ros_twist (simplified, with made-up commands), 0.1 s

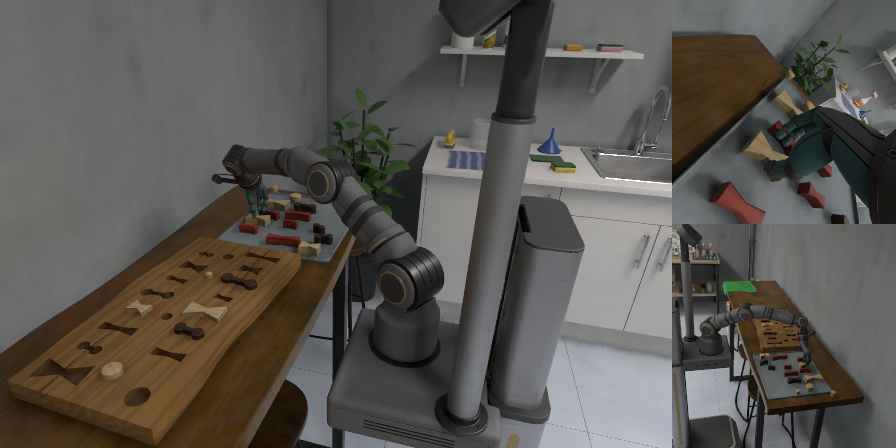R 547 -345 46, 0 0 -100, -3 -100 0, 32, tips 13 17 104, 20 61 105, 5 61 105. Base. Camera 1 746 580, 24 -87 -43, -96 -27 1

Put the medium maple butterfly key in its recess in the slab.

twist: {linear: {x: 0.003, y: 0.001, z: -0.031}, angular: {x: 0.00, y: 0.00, z: 0.00}}
gripper: {position: 0.010}
thumb: {thumb_x: 0.000, thumb_y: 0.017, thumb_z: 0.000}
index: {index_x: 0.000, index_y: -0.017, index_z: 0.000}
middle: {middle_x: 0.000, middle_y: -0.009, middle_z: 0.001}
cmd_vel: {linear: {x: 0.000, y: 0.000}, angular: {z: 0.00}}
